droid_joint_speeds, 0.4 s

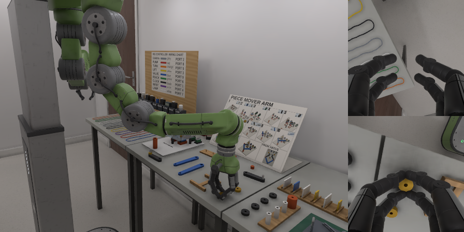R joints 52 -2 32 66 140 119 -21, 341 -526 15, 0 0 -100, -32 95 0, 0, tips 19 -6 146, 18 6 146, -18 6 146, -18 -6 147. L joints 66 -22 76 63 108 161 17, 236 549 195, 0 0 -100, -91 43 0, 30, tips 18 23 147, 18 -23 147, -18 -23 146, -18 23 147. Torso joints 756. Base. Camera -246 -998 480, 59 76 -25, 79 -61 2

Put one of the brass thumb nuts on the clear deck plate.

[0.00, -0.01, 0.03, 0.01, -0.03, 0.05, -0.02, 1.00, 0.000, 0.003, -0.001, 0.000, -0.004, -0.001, 0.000, -0.004, -0.002, 0.000, 0.005, -0.002, 0.00, 0.00, 0.00, 0.00, 0.00, 0.00, 0.00, 0.77, 0.000, 0.000, 0.000, 0.000, 0.000, 0.000, 0.000, 0.000, 0.000, 0.000, 0.000, 0.000, 0.000, 0.000, 0.000, 0.000]
